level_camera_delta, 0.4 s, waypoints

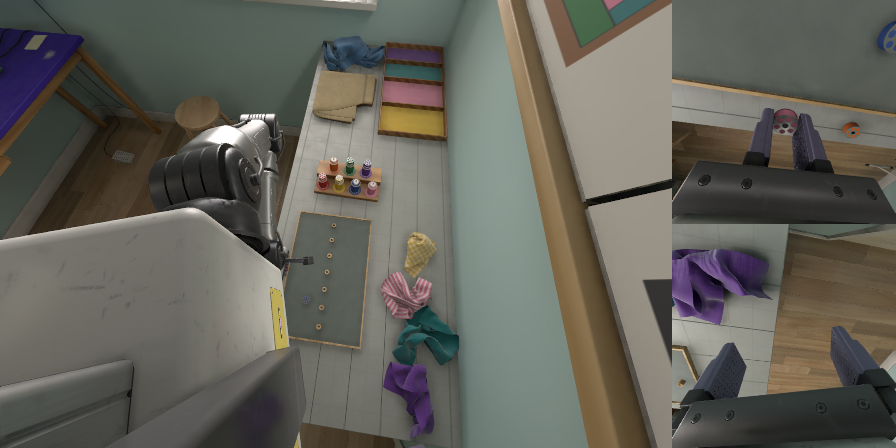R 194 666 -345, 0 100 0, 20 0 -98, 94. L -180 753 138, 0 100 0, -15 0 -99, 24. Head 79 69. Camera 814, 0 93 36, 100 0 0

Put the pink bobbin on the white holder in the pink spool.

R500500500 L604457603500497500490
